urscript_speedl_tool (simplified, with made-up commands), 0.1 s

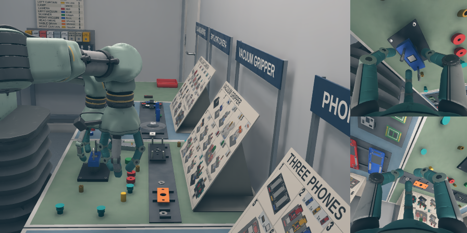R -113 372 826, -1 100 0, 3 0 100, 27, tips 0 -21 147, 19 10 146, -19 10 146. L -235 456 1110, -8 100 -2, 100 8 3, 63, tips 0 39 147, 34 -20 147, -34 -20 147. Base. Camera 523, 1 28 96, 100 -4 0

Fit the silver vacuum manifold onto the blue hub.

right: speedl(in_tool([0.000, 0.000, 0.000, 0.00, 0.00, 0.00]), a=5)
right: rq_move(206)
right: set_thumb([0.000, 0.000, 0.000])
right: set_index([0.000, 0.000, 0.000])
right: set_middle([0.000, 0.000, 0.000])
left: speedl(in_tool([0.149, 0.021, -0.104, 0.02, -0.01, 1.06]), a=5)
left: rq_move(144)
left: set_thumb([0.000, 0.000, 0.000])
left: set_index([0.000, 0.000, 0.000])
left: set_middle([0.000, 0.000, 0.000])
set_base([0.000, 0.000, 0.00])
